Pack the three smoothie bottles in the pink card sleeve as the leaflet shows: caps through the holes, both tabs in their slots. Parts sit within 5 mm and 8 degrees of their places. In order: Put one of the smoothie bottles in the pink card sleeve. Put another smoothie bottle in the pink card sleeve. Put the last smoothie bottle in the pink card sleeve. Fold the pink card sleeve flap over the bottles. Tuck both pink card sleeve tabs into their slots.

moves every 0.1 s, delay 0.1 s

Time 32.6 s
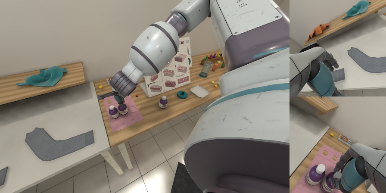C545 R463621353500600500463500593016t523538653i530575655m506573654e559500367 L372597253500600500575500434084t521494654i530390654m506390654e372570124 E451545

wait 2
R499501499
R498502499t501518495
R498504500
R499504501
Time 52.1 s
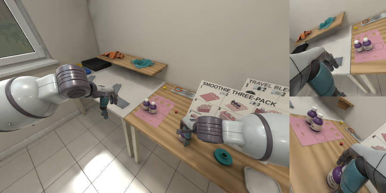C538 R556638332501600500515500599084t521506653i530610655m506610655e653555257 L454600347500600500484500401084t521494654i530390654m506390654e345573279 E509538

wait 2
Rt500503500i500499500m500498500
Rt500506500i500495500m500495500
Rt500509500i500492500m500491500
Rt500511500i500489500m500490500
Rt500511500i500489500m500489500
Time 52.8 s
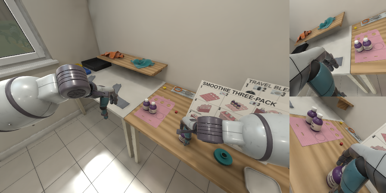C538 R556638332501600500515500599071t521512653i530604655m506604655e653555257 L454600347500600500484500401084t521494654i530390654m506390654e345573279 E509538

Rt500510500i500489500m500489500
Rt500509500i500489500m500489500
Rt500508500i500495500m500495500
Rt500498500i500499500m500499500
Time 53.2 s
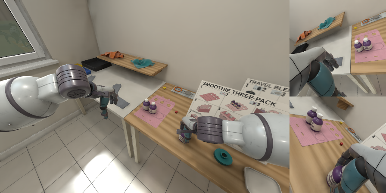C538 R556638332501600500515500599047t521523654i530591655m506591655e653555257 L454600347500600500484500401084t521494654i530390654m506390654e345573279 E509538

Rt500504499i500496499m500499499
Rt501511497i500491498m500496498
Rt501517497i499488498m500495499
R500496500m500495499
R499479501t501517497i499488498m500493499
R497461504
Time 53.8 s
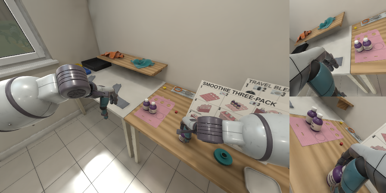C538 R556637332501600500515500599045t522524653i530590655m506590654e654554257 L454600347500600500484500401084t521494654i530390654m506390654e345573278 E509538

R493452512500503500500e496477511
R489457522500506500500e487478524
R484471535499511500500e478485538
R480484544499515500500e468495548
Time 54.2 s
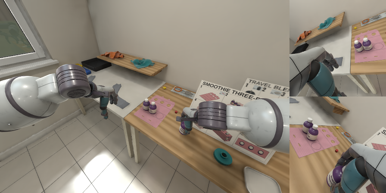C538 R553620338500600500521500598045t522524653i530589655m505589655e649547265 L454600347500600500484500401084t521494654i530390654m506390654e345573279 E509538

R477494548500517500500e462499552
R476498548501517499500e458501551
R474504546500517499500e455504549
R472508543501516499500e455508544
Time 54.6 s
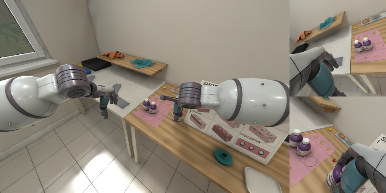C538 R544618357500600499543501590045t522524653i530589655m505589655e633547285 L454600347500600500484500401084t521494654i530390654m506390654e345573279 E509538

R472514537501510499500e459511536
R473519531501504499500e465512528
R474524527e469513523
R476525523e472514519
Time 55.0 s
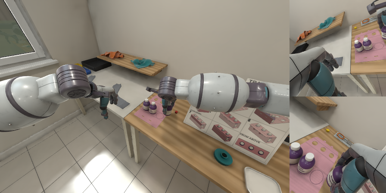C538 R533624371501600499554501584045t522524653i530589655m505589655e618552298 L454600347500600500484500401084t521494654i530390654m506390654e345573279 E509538

R484517514
R494506506
hold
hold
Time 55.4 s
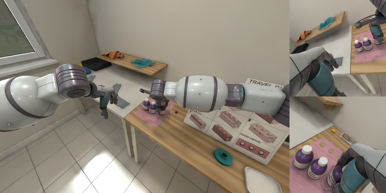C538 R528629377501600499554500584045t522524653i530589655m505589655e614554300 L454600347500600500484500401084t521494654i530390654m506390654e345573278 E509538

hold
R498508501
R496516502
R497517501
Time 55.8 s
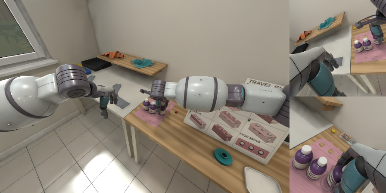C538 R527631377501600500554500584045t522524653i530589655m505589655e613556301 L454599347500600500484500401084t521494654i530390654m506390654e345573279 E509538

R499511501
R500508500
R500508499e499502500
R500505499
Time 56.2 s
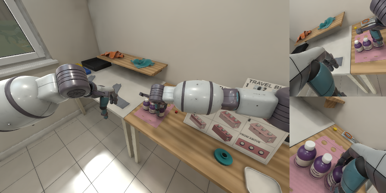C538 R527636377501600500554500584045t522524653i530589655m505589655e612558301 L454599347500600500484500401084t521494654i530390654m506390654e345573279 E509538

Rt500517497
hold
hold
hold
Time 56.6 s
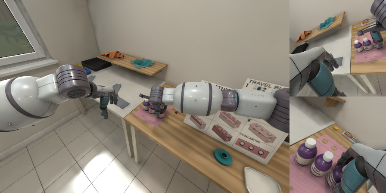C538 R527638377501600500554500584045t521524653i530589655m505589655e612559301 L454600347500600500484500401084t521494654i530390654m506390654e345573278 E509538

hold
R500500500t500509499i500494499m500497499 L508503502506503497500
Rt501500500i500499500m500499500 L516506503513506494500
R500499500t500499500i500501500m500501500 L521508503517508493500
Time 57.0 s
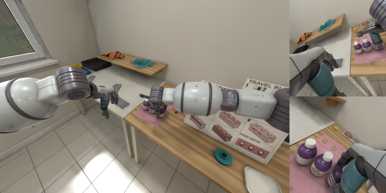C538 R527638377501600500554500584046t521523653i530589655m505589655e612559301 L457601348504600508481508402084t521494654i530390654m506389654e344574276 E509538

R500495500 L521507503517508493500
R500488500t499500500i500501500m500502500 L521507504517509492500
R500478499t500499500i500501500 L521507504517509492500
R501464499t500496500i500505500m500505500e504480500 L521507503518508492500
